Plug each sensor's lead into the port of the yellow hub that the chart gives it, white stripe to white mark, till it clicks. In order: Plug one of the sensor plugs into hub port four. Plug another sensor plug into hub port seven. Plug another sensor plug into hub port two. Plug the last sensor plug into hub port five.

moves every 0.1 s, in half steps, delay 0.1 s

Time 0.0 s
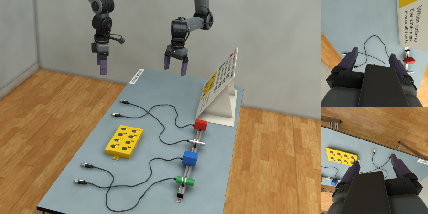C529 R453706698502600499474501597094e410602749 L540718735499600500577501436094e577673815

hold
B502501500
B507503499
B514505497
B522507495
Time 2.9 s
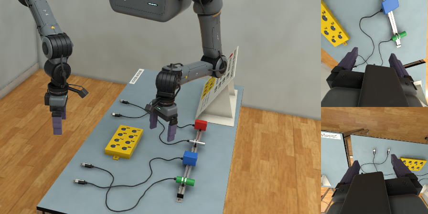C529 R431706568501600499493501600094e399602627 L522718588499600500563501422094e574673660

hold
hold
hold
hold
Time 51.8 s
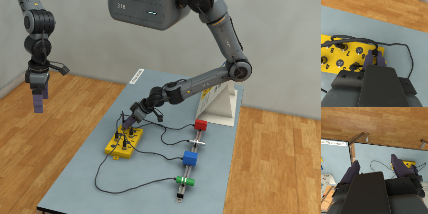C529 R415689575501600499493501600094e384591637 L485755659440579512519500598015e599670653

L501498498
hold
hold
L506492499
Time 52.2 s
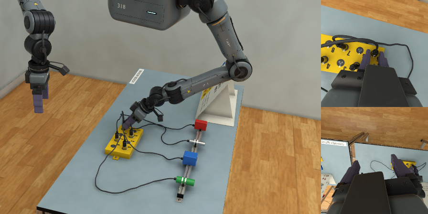C529 R415689575501600499493501600094e384591637 L485754659440579511519500598026e599670653

L517478496
L528464494
L536452492
L541442491500500500512
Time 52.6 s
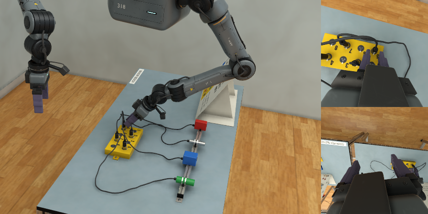C529 R415689575502600499493501600094e384591637 L489748658440579511519500598026e606665652

L547434490
L545434493500500500530
L535440494
L523452493500500500528
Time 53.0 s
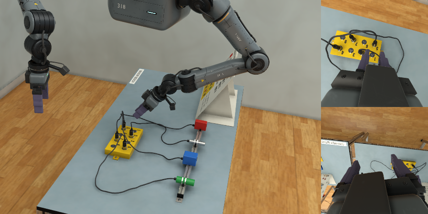C529 R415689575502600499493501600094e384591637 L499734656440579511519500598045e617655647

L514462497
L507474500
hold
hold
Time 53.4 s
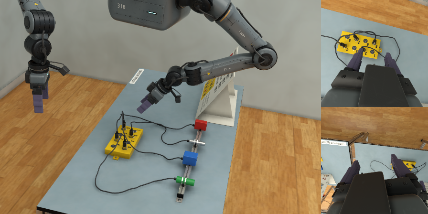C529 R415689575502600499493501600094e384591637 L502727655440579511519500598066e620652645

hold
L500500500
hold
hold
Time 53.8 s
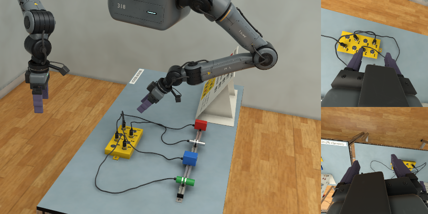C529 R415689575501600499493501600094e384591637 L502727655440579511519500598066e620652645

hold
hold
hold
hold
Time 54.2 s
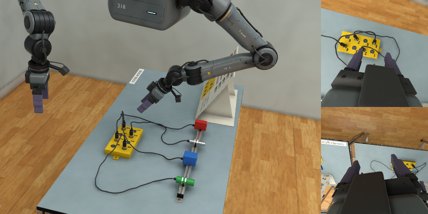C529 R415689575501600499493501600094e384591637 L502727655440579511519500598066e620652645

done
